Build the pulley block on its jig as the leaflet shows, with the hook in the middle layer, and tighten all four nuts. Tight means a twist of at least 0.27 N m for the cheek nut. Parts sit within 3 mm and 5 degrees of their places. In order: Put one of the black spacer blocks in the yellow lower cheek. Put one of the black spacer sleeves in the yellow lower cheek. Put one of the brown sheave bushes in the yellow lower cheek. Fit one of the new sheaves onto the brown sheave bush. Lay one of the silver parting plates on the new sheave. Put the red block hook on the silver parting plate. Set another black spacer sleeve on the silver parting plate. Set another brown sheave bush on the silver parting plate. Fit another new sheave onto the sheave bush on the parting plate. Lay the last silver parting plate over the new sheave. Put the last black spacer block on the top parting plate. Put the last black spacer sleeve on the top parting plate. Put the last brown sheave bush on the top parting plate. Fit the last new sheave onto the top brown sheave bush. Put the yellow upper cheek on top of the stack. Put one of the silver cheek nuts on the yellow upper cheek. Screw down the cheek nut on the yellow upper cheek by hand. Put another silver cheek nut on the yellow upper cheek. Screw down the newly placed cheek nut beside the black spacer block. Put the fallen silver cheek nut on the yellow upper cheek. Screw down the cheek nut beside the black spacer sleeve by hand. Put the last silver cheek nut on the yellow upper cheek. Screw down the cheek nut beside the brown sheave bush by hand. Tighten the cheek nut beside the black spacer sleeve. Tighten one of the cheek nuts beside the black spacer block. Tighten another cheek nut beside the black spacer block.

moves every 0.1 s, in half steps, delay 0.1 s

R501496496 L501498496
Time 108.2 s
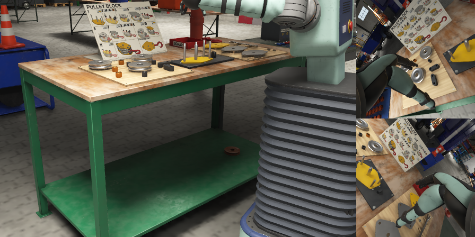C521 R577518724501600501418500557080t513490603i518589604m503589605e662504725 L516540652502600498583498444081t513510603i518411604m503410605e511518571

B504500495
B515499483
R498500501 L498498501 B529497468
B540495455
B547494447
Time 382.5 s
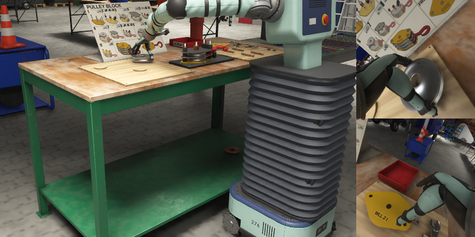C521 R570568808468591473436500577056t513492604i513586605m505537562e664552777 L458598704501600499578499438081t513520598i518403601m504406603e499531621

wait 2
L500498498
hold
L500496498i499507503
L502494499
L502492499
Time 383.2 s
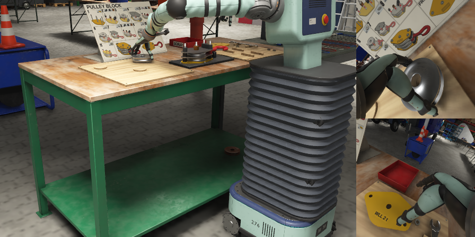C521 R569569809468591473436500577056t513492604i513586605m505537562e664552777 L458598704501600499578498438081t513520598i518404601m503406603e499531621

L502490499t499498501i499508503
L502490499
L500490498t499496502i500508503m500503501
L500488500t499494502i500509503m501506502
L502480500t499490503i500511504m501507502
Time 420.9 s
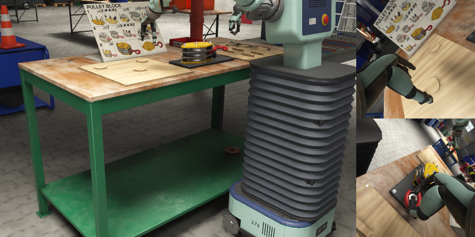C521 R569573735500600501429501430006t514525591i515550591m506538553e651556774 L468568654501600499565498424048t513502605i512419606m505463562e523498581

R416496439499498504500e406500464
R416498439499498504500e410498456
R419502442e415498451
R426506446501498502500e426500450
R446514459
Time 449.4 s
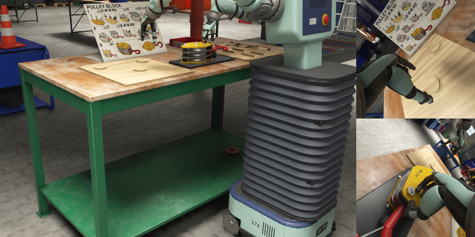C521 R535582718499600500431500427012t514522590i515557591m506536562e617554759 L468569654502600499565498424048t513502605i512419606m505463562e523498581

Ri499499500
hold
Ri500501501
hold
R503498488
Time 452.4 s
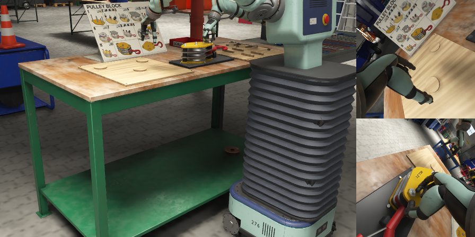C521 R537581717499600501431500427013t515522590i514558592m506536562e618553760 L468569654501600499565498424048t513502605i512419606m505463562e523498581

R515498460e496512491
R545496474
R546496496t505503499
R520498529
R488498540
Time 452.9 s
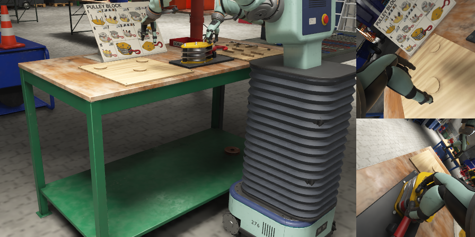C521 R542581713498600501431500427013t514521591i514557592m506536562e620555760 L469568654501600499565498424048t513502605i512419606m505463562e524498581

R461498526
R467498509
R501498486
R521496480
R517494488
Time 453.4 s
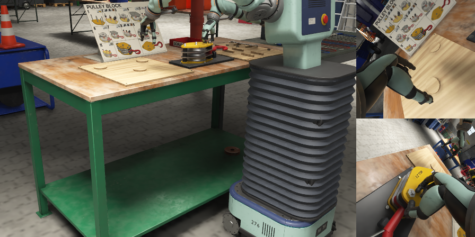C521 R537582716499600501431500427012t515522590i514557591m506536562e618554759 L468569655502600499565498424048t513502605i512419606m505463562e523498581

hold
hold
hold
R502490500t499497500i500503500
R504480499
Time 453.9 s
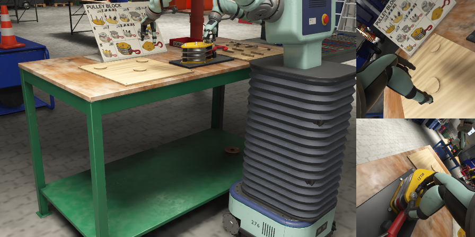C521 R538581715499600501431500427013t515522590i514558592m506536562e618554760 L468569654502600499565498424048t513502605i512419606m505463562e523498581

R508464500
R515452506500502500500
R535454527500510500500
R559462547500518500500
R574476561500522500500e575498548
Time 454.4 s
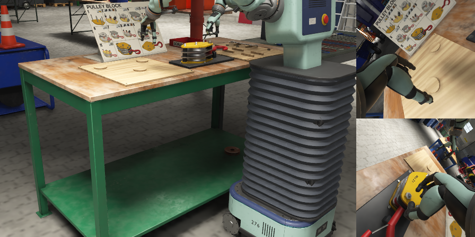C521 R546571720498600501426500433016t514519590i514560592m506536562e625548767 L468569654502600499565498424048t513502605i512419606m505463562e523498581

R581488564498522500500
R581496564499524498500
R582500562500526498500
R580500560500528498500
R580500562499528498500
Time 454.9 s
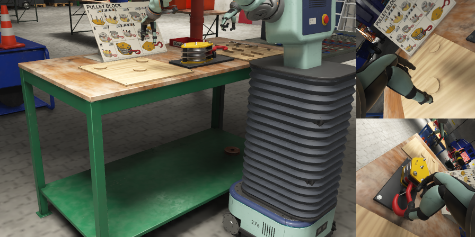C521 R566569736498600501413499450016t514519590i514560592m506536562e646548776 L468568654501600499565498424048t513502605i512419606m505463562e523498581

R580500564499530498500e604494512
R581500564500530498500e604492504
R582498562500530498500
R582498562500532498500
R583500565500532498500
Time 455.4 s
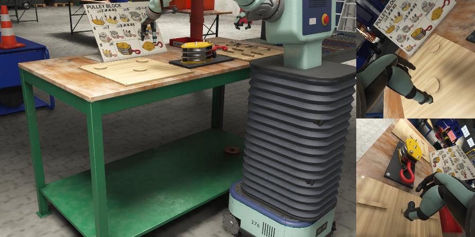C521 R588569753499600501403499477016t514519590i514560592m506536562e675545778 L468568654501600499565498424048t513502605i512419606m505463562e523498581

R581502564500530500500
R580502562500530500500
R578504561500530498500e589460461
R579510559500528498500
R577518557500528498500
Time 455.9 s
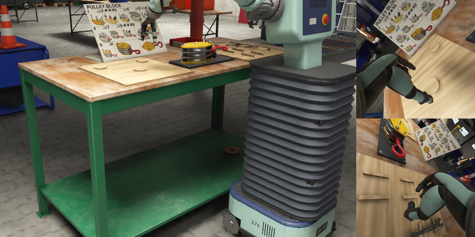C521 R610571770499600501400499506016t514519590i514560592m506536562e704534770 L469568654501600499565498424048t513502605i512419606m505463562e523498581

R577526557500528498500
R574536554500526500500
R565550548500522500500
R554562539500520498500e521498482
R535560525500516498500
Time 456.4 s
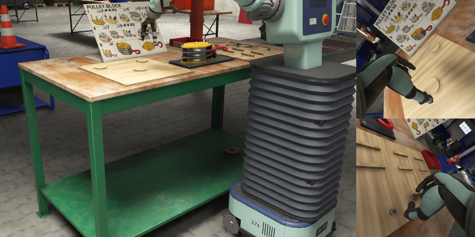C521 R630584785500600501405499531016t514519590i514560592m506536562e719519757 L469568654501600499565498424048t513502605i512419606m505463562e523498581

R518550510500512498500
R508528502
hold
hold
hold
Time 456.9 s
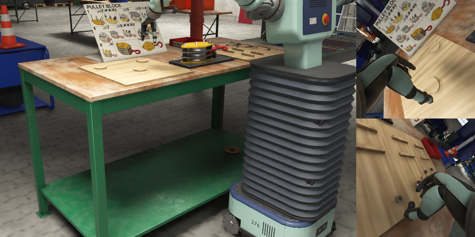C521 R632591787500600501407500536016t514519590i514560592m506536562e720524757 L469568655501600499565498424048t513502605i512419606m505463562e523498581

hold
hold
Re495488503
Re493470504
R500498498e486464507
Re488466506
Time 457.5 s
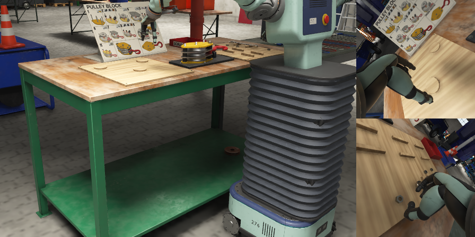C521 R632591787501600501407500536016t514519590i514560592m506536562e718519758 L469568655501600499565498424048t513502605i512419606m505463562e523498581

Re491474504
R502496500
hold
hold
R501512494
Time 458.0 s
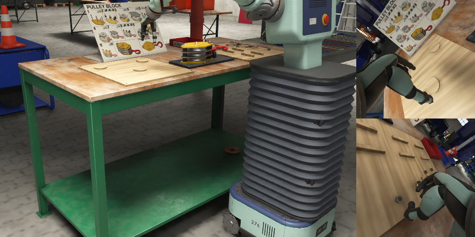C521 R632591787501600501407500536016t514519590i514560592m506536562e716516758 L468568654501600499565498424048t513502605i512419606m505463562e523498581

R500526490
R499536487501502502500
R501542488
R502534492500500500500
R503524497
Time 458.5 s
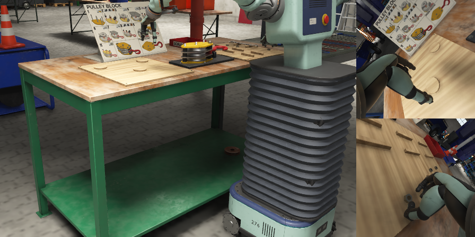C521 R632600784500600501407499537016t514519590i514560592m506536562e717526759 L469568654501600499565498424048t513502605i512419606m505463562e523498581

R502512499
hold
hold
Rt501505500i500495500
Rt501511500i501489500
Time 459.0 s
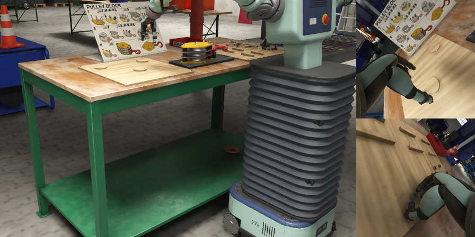C521 R632602784500600501407499537016t514519590i514560591m506536562e718527759 L468568654501600499565498424048t513502605i512419606m505463562e523498581

Rt500501500i500499500
Rt500503499i500498499m500500498
Rt500504498i500497498m500500497
hold
Ri501496499m500500497
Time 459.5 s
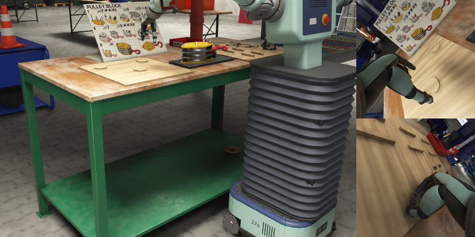C521 R632603784500600501407500537006t514526590i515553590m506536560e718527759 L469568654501600499565498424048t513502605i512419606m505463562e523498581

Rt501504499i501496499m500500497
hold
Ri501495499m500500497
Rt500505498
R502496499m500500498
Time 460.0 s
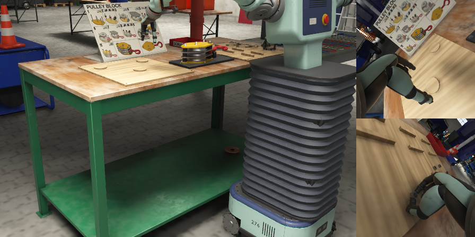C521 R632603784500600501407500537005t515527590i515553591m506537556e718527759 L469568654501600499565498424048t513502605i512419606m505463562e523498581

R502494499i500495498m500500498
R502494500
R500492500
R500490498i501494498m500501499
R502480499
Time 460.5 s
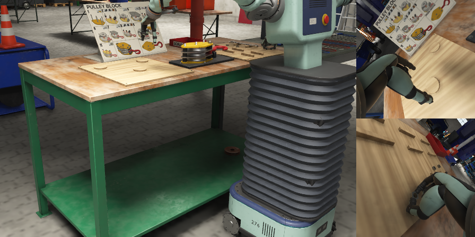C521 R632601784500600501407500537005t514527590i515553591m506537553e717526759 L469568654501600499565498424048t513502605i512419606m505463562e523498581

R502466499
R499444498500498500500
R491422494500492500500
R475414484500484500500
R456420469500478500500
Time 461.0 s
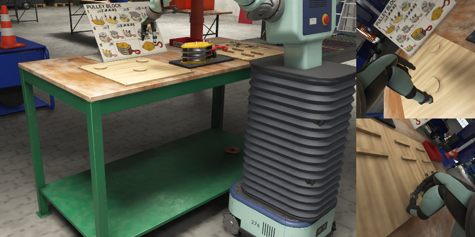C521 R630587784500600502405500533005t514527590i515552591m506537553e716514758 L469568654501600499565498424048t513502605i512419606m505463562e523498581

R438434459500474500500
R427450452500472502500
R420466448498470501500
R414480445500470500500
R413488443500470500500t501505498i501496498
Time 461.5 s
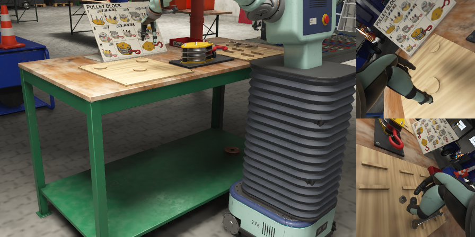C521 R611574772500600501400500507000t515530589i516548590m506537553e709527766 L469568655501600499565498424048t513502605i512419606m505463562e523498581

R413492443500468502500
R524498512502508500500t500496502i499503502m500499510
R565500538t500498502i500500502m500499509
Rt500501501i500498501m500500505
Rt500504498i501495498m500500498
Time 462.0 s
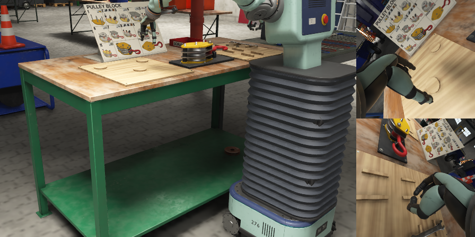C521 R606573769500600502400500502000t515530589i516548591m506536561e702533771 L469568654501600499565498424048t513502605i512419606m505463562e523498581

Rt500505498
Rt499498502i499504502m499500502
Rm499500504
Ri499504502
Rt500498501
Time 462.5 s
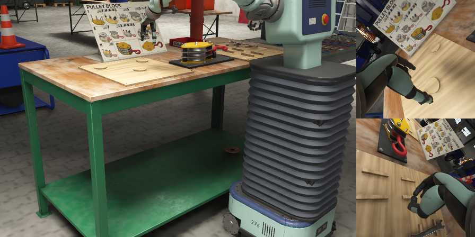C521 R606573769500600502400500502000t514531590i515549592m505536562e702533771 L468569654501600499565498424048t513502605i512419606m505463562e523498581

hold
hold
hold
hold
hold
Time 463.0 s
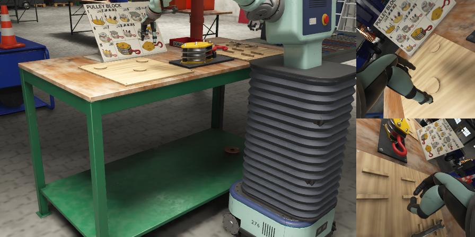C521 R606573769500600502400500502000t515530591i515549592m505536562e702533771 L468569654501600499565498424048t513502605i512419606m505463562e523498581

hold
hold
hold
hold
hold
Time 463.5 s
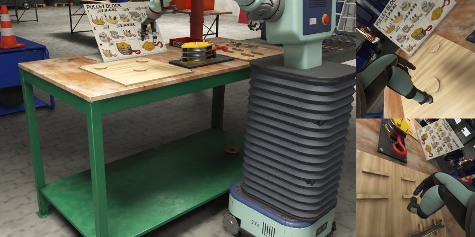C521 R606573769500600502400500502000t515530591i515549592m505536562e702533771 L468568654501600499565498424048t513502605i512419606m505463562e523498581

hold
R492504517500512500500t500497500i499503500
R484510535500524500500t500491501i499509500
R479514544500530502500t500489501i499511500
R479514546500534502500t499491501i499508500
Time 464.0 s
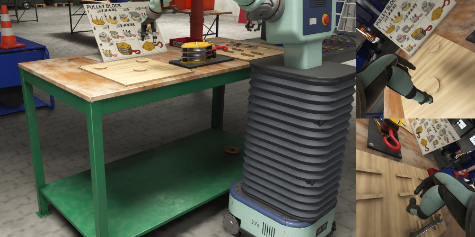C521 R603575774500600502401500513007t514525591i515554592m505536562e700534772 L468568654501600499565498424048t513502605i512419606m505463562e523498581

R480512543500536500500t499496499
R481512539500536500500
R479512538502534500500
R479512538502534500500
R481510539502536500500
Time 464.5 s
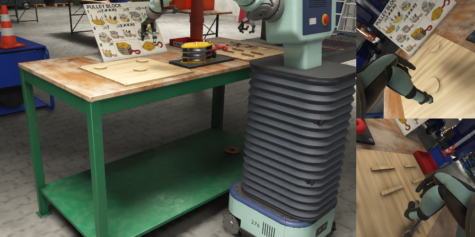C521 R597580787501600501412500548016t514520590i514560592m505536562e691540775 L468568654501600499565498424048t513502605i512419606m505463562e523498581

R485510540502536500500
R485510538502536500500
R484510535502536500500
R484512535502534500500
R483512537502534500500
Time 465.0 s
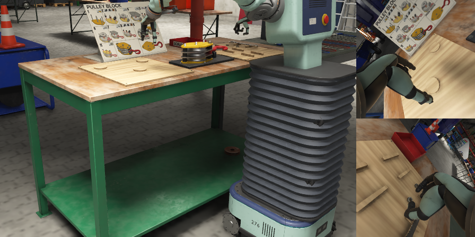C521 R593583796501600501431501572016t514520590i514560592m505536562e684543777 L468568654501600499565498424048t513502605i512419606m505463562e523498581

R481512539500536500500
R481510539502536500500
R480510541502536500500
R480510543502536500500
R479514544502534500500
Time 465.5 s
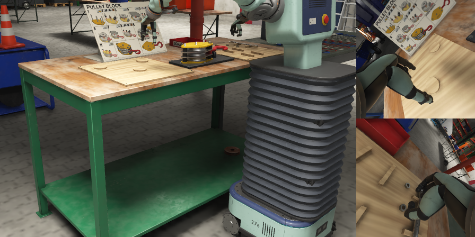C521 R587587807502600500458501591016t513520590i514560592m505536562e672547778 L468568654501600499565498424048t513502605i512419606m505463562e523498581

R479516546502534500500
R479514546502530500500
R482512541502524500500
R490506524502514500500
hold
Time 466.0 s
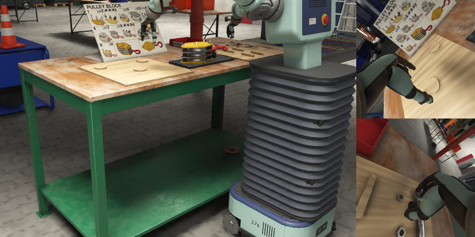C521 R581591819502600500484501599016t513520590i514560592m505536562e657550777 L468569654501600499565498424048t513502605i512419606m505463562e523498581

hold
hold
hold
hold
R496510499
R491524496500502502500
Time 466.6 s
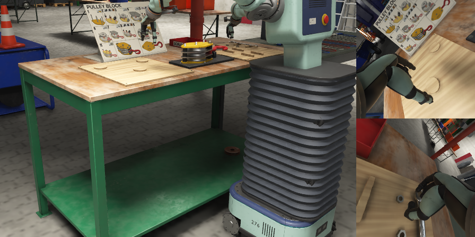C521 R581591819502600500485500599016t513520590i514560592m505536562e657550777 L468568654501600499565498424048t513502605i512419606m505463562e523498581

R491534496500504502500
R493538496500504500500
R497534497
R500524498
R504512499
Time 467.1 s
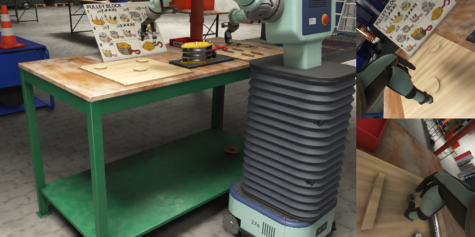C521 R578601819502600500487501599016t513520590i514560592m505536562e653554775 L468569654501600499565498424048t513502605i512419606m505463562e523498581

hold
hold
hold
Rt501503500i500498500
R504498499t501508500i501492501
Rt500505500i500497500
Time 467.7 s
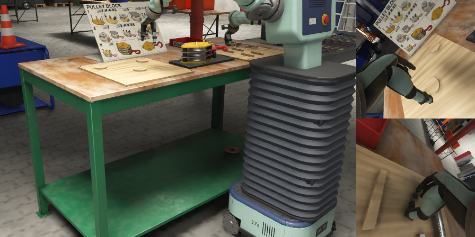C521 R578602819502600500487500599012t514522591i514557591m505536562e654555775 L468569654501600499565498424048t513502605i512419606m505463562e523498581

Rt500502499i500498499m500500499
Rt500503498i500497498m501500497
hold
Rt501502499m500500497
R502494499t501502500m500500497
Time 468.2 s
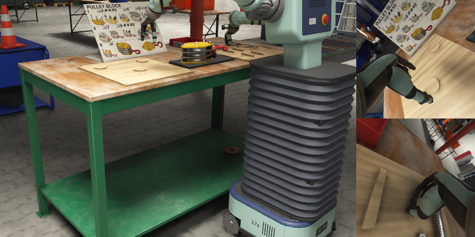C521 R579603819502600500487500599006t514526589i515553590m506536559e654555775 L468569654501600499565498424048t513502605i512419606m505463562e523498581

R502492499i500497500
R502492500t500503500m500500497
R502490500t500503499
R502488499t500504499i500497499m500500497
R502486499
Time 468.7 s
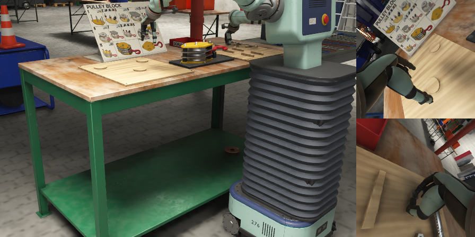C521 R578601818502600500487500599005t515527590i515553591m505536555e654554775 L468568654501600499565498424048t513502605i512419606m505463562e523498581

R502486499
Ri501496499m500501499
Rm500501499
hold
hold
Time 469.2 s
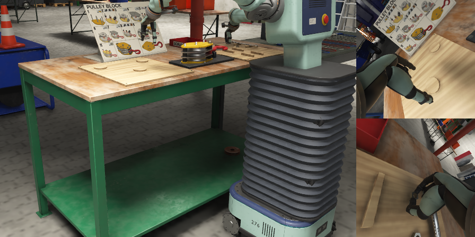C521 R578599818502600500487500599005t515527590i515553591m505537553e654554776 L468568654501600499565498424048t513502605i512419606m505463562e523498581

hold
hold
R504496499
hold
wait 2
R501492494500486500500
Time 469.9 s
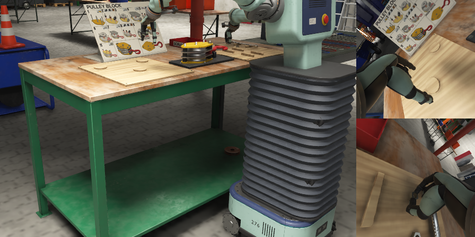C521 R579599818502600500487500599005t515527590i515553591m505537553e654554776 L468568654501600499565498424048t513502605i512419606m505463562e523498581

R499486487502472500500
R496480481501466502500
R493476478500464502500
R491478475498466500500
R490482473500466500500
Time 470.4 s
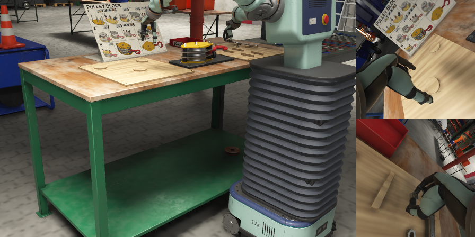C521 R577595814501600501460499592005t514527590i515553591m505537553e659552777 L468568654501600499565498424048t513502605i512419606m505463562e523498581

R487486466500466500500
R484490461498466500500
R482492455498466500500
R479494448500466502500
R476494443500466502500
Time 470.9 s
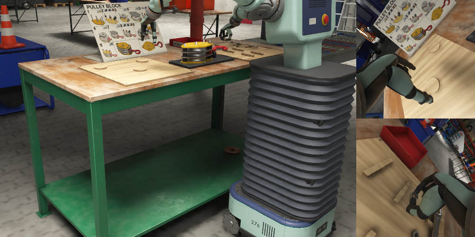C521 R572593804501600501433500574005t514527590i515553591m505537553e661552777 L468568654501600499565498424048t513502605i512419606m505463562e523498581

R475492439500466500500
R472492434500466500500
R470492433498466500500
R471486430498466500500
R473480430500466502500
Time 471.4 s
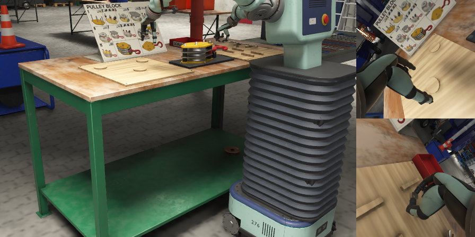C521 R563592787501600502412500548005t514527590i515553591m505537553e658553777 L468568654501600499565498424048t513502605i512419606m505463562e523498581

R471472432500464502500
R470466435498466500500
R471462438498466500500
R473458438500466500500
R471458438500466500500
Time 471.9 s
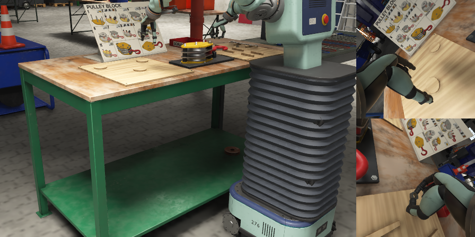C521 R554583768500600502401500517005t514527590i515553591m505537553e650551776 L468569654501600499565498424048t513502605i512419606m505463562e523498581

R471460438500466500500
R470468433498466501500
R469478429498466501500
R471486432500466500500
R472490434500466500500
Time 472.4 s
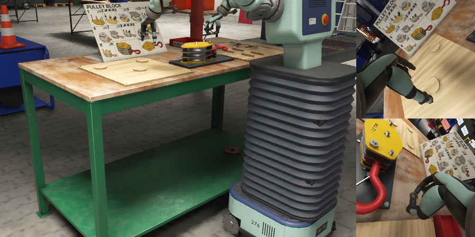C521 R544576748500600502402500481005t514527590i515553591m505537553e635547773 L468569654501600499565498424048t513502605i512419606m505463562e523498581

R472492434498466501500
R473492438500466502500i500495498
R478494444500466500500
R481496448500466500500
R483498457500466502500
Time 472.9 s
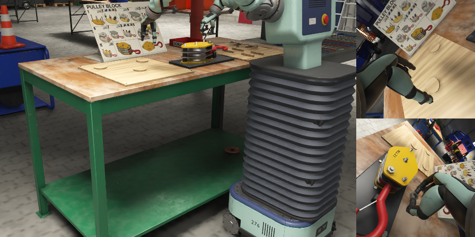C521 R536575732499600502414500450005t514527590i515552591m505537553e623546766 L468569654501600499565498424048t513502605i512419606m505463562e523498581

R486498464500466502500
R490500473500466500500
R493504478500468500500
R496504481500482502500
R497504485
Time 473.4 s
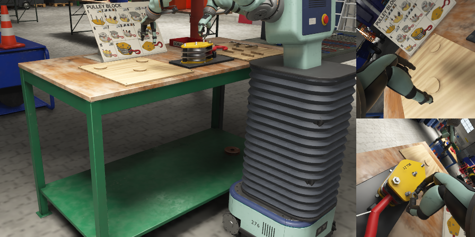C521 R532576724499600501431500428005t514527590i515552591m505537553e616547760 L468569654501600499565498424048t513502605i512419606m505463562e523498581

R500502490500500500500
R502500492
hold
R502498499
hold
hold
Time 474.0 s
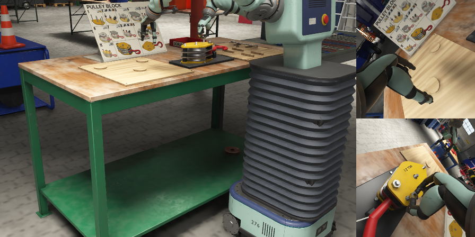C521 R531577723499600501431500428005t514527590i515552591m505537553e615548759 L468569654501600499565498424048t513502605i512419606m505463562e523498581

hold
R504498499
R506502499
R504502499
R504502499
R504504499
R502506499
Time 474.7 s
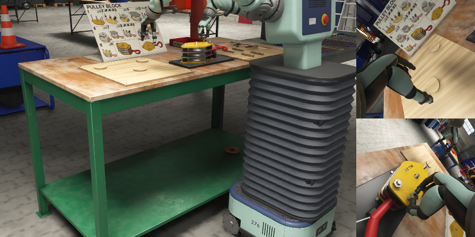C521 R532578723499600501431500428005t514527590i515552591m505537553e615548760 L468568654501600499565498424048t513502605i512419606m505463562e523498581

R502506500
R504504501
R504502499
R504502499
R504496501
